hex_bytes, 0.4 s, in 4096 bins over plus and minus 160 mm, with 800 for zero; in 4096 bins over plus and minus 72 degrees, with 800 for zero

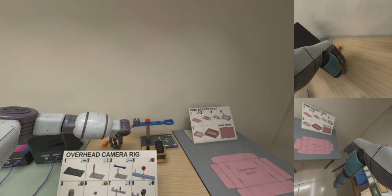R 754 204 98, 0 100 0, 41 0 91, 119, tips 21 -13 152, 30 130 154, 6 130 155. L -231 587 624, 0 100 0, 84 0 -54, 17, tips 20 -39 153, 30 -76 155, 6 -77 154. Base. Head 25 17. Camera 1450, 0 30 95, 100 0 0

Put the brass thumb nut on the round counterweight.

80080080080080080000080080080080080080080080080083D81D3847FC8046B3FAB8087F4800800800800800800800800800800800800
